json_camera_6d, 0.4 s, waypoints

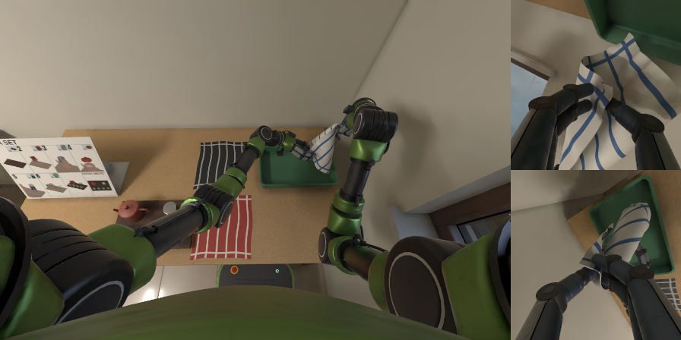R 307 -155 700, 0 7 100, -37 93 -6, 0, tips 0 -3 146, 12 3 147, -12 4 147. L 239 -69 855, 88 46 9, 26 -64 72, 5, tips 0 11 146, 12 -11 147, -12 -11 147. Base. Camera 1655, 0 -48 -88
{"right": {"position": [0.307, -0.155, 0.700], "rotation": [0.928, 0.371, -0.023, -0.371, 0.926, -0.064], "gripper": 0.000, "thumb": [0.000, -0.003, 0.146], "index": [0.012, 0.003, 0.147], "middle": [-0.012, 0.004, 0.147]}, "left": {"position": [0.239, -0.069, 0.855], "rotation": [-0.395, 0.614, 0.683, 0.258, -0.639, 0.724], "gripper": 0.005, "thumb": [0.000, 0.011, 0.146], "index": [0.012, -0.011, 0.147], "middle": [-0.012, -0.011, 0.147]}, "base": [0.000, 0.000, 0.000]}

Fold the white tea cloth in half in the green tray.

{"right": {"position": [0.307, -0.154, 0.699], "rotation": [0.928, 0.371, -0.023, -0.372, 0.926, -0.057], "gripper": 0.000, "thumb": [0.000, 0.028, 0.124], "index": [0.012, -0.021, 0.132], "middle": [-0.012, -0.020, 0.133]}, "left": {"position": [0.239, -0.070, 0.856], "rotation": [-0.395, 0.614, 0.683, 0.258, -0.639, 0.724], "gripper": 0.000, "thumb": [0.000, 0.002, 0.145], "index": [0.012, -0.002, 0.147], "middle": [-0.012, -0.003, 0.146]}, "base": [0.000, 0.000, 0.000]}
